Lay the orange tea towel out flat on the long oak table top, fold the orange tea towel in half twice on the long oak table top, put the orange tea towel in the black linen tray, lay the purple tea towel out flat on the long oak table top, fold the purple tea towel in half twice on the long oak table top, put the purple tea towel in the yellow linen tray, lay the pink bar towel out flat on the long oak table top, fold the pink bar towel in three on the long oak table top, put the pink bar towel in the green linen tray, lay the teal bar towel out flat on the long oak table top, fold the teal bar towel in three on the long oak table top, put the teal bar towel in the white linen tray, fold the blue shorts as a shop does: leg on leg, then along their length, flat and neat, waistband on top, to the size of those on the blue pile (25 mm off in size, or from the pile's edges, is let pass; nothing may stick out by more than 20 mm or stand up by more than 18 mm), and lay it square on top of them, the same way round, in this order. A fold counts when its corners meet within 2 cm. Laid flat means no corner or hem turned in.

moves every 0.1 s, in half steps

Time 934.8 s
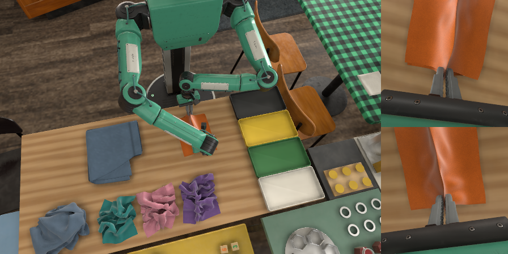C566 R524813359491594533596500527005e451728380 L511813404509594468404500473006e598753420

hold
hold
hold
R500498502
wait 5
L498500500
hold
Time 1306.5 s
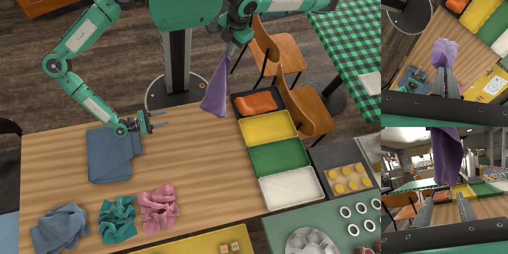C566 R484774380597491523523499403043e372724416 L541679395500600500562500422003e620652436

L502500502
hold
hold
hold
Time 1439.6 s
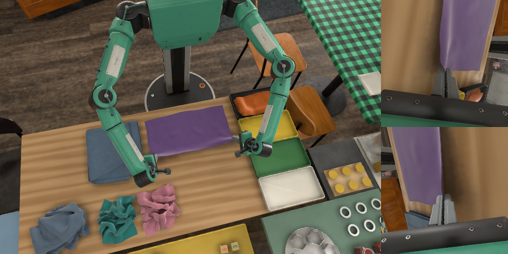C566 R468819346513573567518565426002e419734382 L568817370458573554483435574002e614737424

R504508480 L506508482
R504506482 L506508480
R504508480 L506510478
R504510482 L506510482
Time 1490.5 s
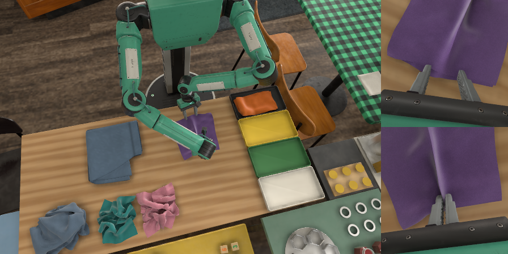C566 R524824358494594534598500517005e450743381 L513818402514594469410499456050e588726412

hold
L500500500
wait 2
L500506500
L500514502
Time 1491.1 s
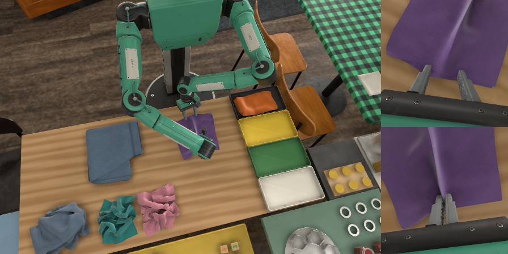C566 R524824358494594534598500517005e450743381 L513819402514594469410499456050e588727412

L500518502
L500518500
L500518500
L500518502
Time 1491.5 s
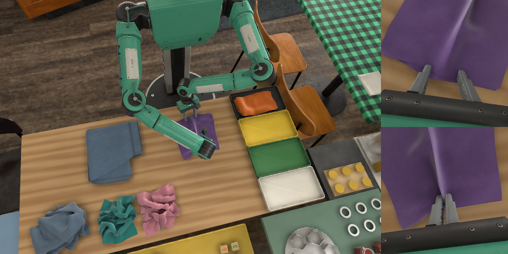C566 R524824358494594534598500517005e450743381 L513823402514594469410499456050e587730412

hold
L502504502
L502506500
hold
L502504500500500498497
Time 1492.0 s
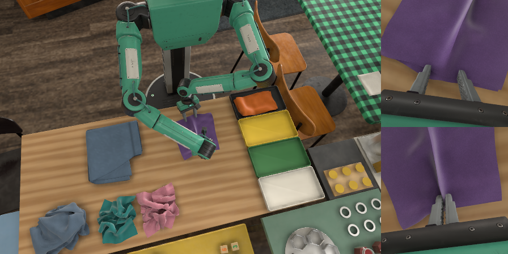C566 R524824358494594534598500517005e450743381 L513824402514594469410499456050e587731412

hold
L502506500502500500497
hold
L502504502500500498497
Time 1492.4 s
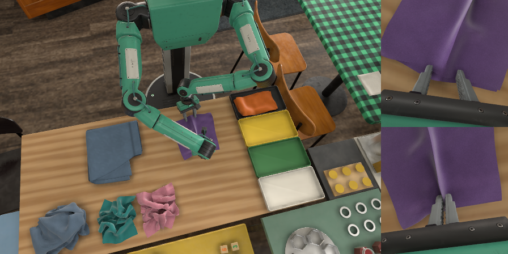C566 R524824358494594534598500517005e450743381 L513824402514594469410499456045e588731412

hold
L502506500500500498497
hold
L504506500502500500497
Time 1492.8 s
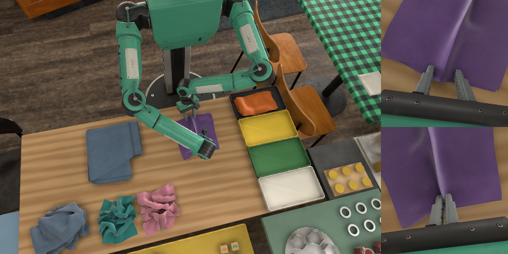C566 R524824358494594534598500517005e450743381 L512824402514594469410499456039e587731412

hold
L504506502500498498497
Le496496500
L502506500502500498497
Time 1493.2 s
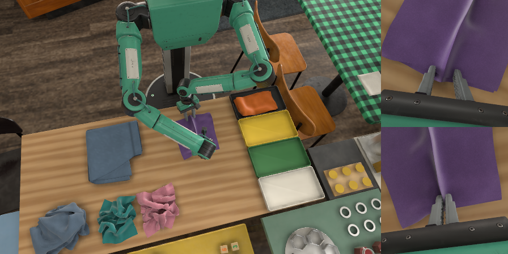C566 R524824358494594534598500517005e450743381 L513824402514594469411499455034e587731412

hold
L502506500500500500497
hold
L504506502500500498497
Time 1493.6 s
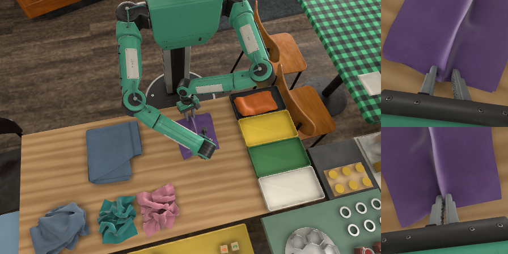C566 R524824358494594534598500517005e450743381 L512824402514594469410499456028e587731412

L504506502502500498500
L504506502502500498497
hold
L502506500500500500497
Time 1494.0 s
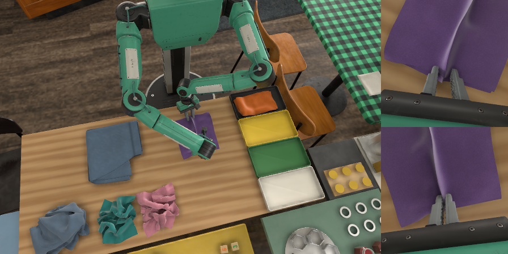C566 R524824358494594534598500517005e450743381 L513824402514594469410499456023e587731412

hold
L504506500502500498497
hold
L502506502500500498497
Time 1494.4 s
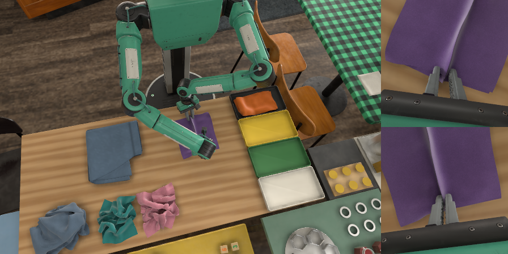C566 R524824358494594534598500517005e450743381 L512824402514594469410499456018e587731412

hold
L504506502500500500497
hold
hold
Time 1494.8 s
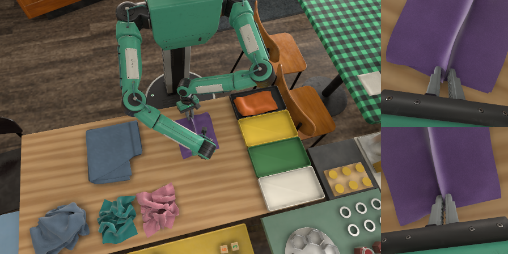C566 R524824358494594534598500517005e450743381 L513823402514594468410499456014e587731412

L502506500
hold
L502506500502500498497
L504506500502500498496
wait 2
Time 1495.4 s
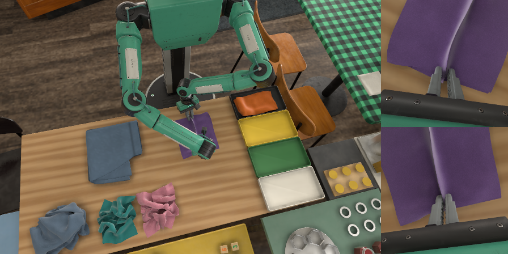C566 R524824358494594534598500517005e450743381 L512823402514594469410499456012e587731412

L504506502500500500496
hold
L502506500500500500497
hold
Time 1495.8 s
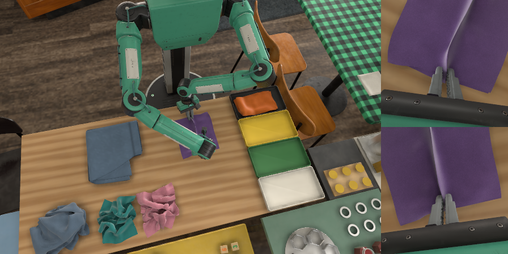C566 R524824358494594534598500517005e450743381 L513823402514594469410499456009e587731412

L502506500502500498497
L502506500502500498504
hold
hold
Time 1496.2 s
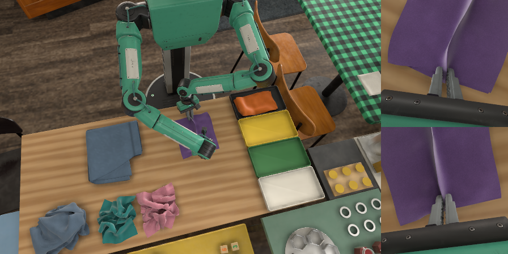C566 R524824358494594534598500517005e450743381 L513824402514594469410499456009e587731412

L502506502500498500500
hold
hold
R498500504500498502500 L502494500500506500500
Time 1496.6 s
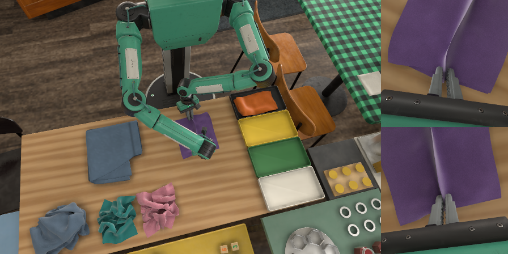C566 R524824358494594534598500517005e450743381 L513824402514594469411499455009e587731412

R498486504500496502500 L502482500500512500500e504476500
R500474504500494500500 L500470500502514498500
R500466504498494500500 L498466504500514498500
R500468504500494500500 L500466504500514500500
